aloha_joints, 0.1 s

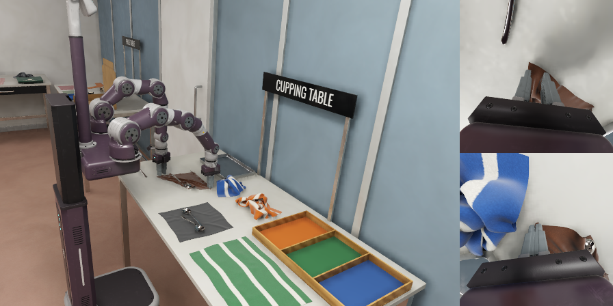R joints -15 73 21 46 0 40 -75, 554 -61 18, 0 0 -100, -100 1 0, 2. L joints -1 47 35 99 16 -1 -88, 370 187 28, 0 0 -100, 95 30 0, 23. Torso joints 805. Base. Camera -324 -1560 885, 52 78 -36, 84 -53 6
[-0.010, 0.819, 0.613, 1.726, 0.281, -0.016, -1.539, 0.25, -0.254, 1.274, 0.371, 0.802, -0.001, 0.691, -1.309, 0.02, 0.805, 0.000, 0.000, 0.000]

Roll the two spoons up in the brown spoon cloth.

[-0.003, 0.826, 0.650, 1.685, 0.281, -0.017, -1.520, 0.25, -0.254, 1.274, 0.371, 0.802, -0.001, 0.692, -1.309, 0.00, 0.805, 0.000, 0.000, 0.000]
